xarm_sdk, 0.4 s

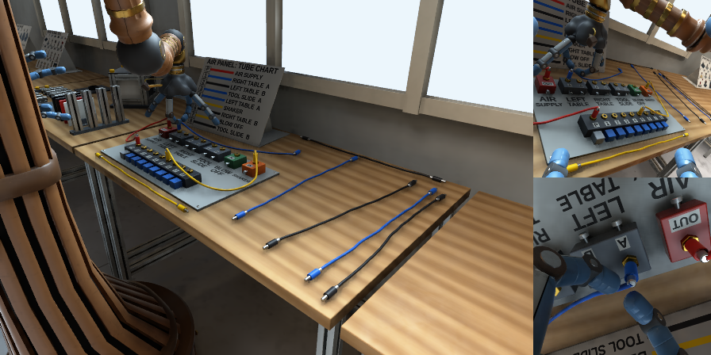R 486 172 78, 0 0 -100, 91 43 0, 13, tips 0 -16 163, 146 0 157, 0 16 163, -145 0 158. L 123 298 244, 84 -55 2, -19 -26 95, 195, tips 0 110 179, 110 0 179, 0 -109 179, -109 0 179. Camera -220 -1006 505, 63 64 -44, 72 -70 0
right.set_servo_cartesian([486.3, 172.0, 77.8, -179.9, 0.0, 115.2])
right.set_gripper_position(55)
right.move_thumb(0.0, -16.2, 163.0)
right.move_index(145.6, 0.3, 157.5)
right.move_middle(0.2, 16.0, 162.5)
right.move_ring(-145.3, 0.1, 157.8)
left.set_servo_cartesian([122.9, 297.8, 243.9, 89.1, -18.8, 57.2])
left.set_gripper_position(850)
left.move_thumb(0.0, 109.8, 178.6)
left.move_index(110.1, 0.0, 178.6)
left.move_middle(0.0, -109.4, 179.4)
left.move_ring(-109.3, 0.0, 179.3)

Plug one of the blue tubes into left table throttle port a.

right.set_servo_cartesian([486.4, 172.0, 83.8, -179.9, 0.0, 115.2])
right.set_gripper_position(56)
right.move_thumb(0.0, -16.3, 163.0)
right.move_index(145.9, 0.3, 157.2)
right.move_middle(0.2, 15.4, 162.8)
right.move_ring(-145.7, 0.1, 157.5)
left.set_servo_cartesian([122.9, 297.9, 243.9, 89.1, -18.8, 57.1])
left.move_thumb(0.0, 110.3, 178.7)
left.move_index(110.2, 0.0, 178.5)
left.move_middle(0.0, -109.8, 179.2)
left.move_ring(-109.9, 0.0, 179.5)
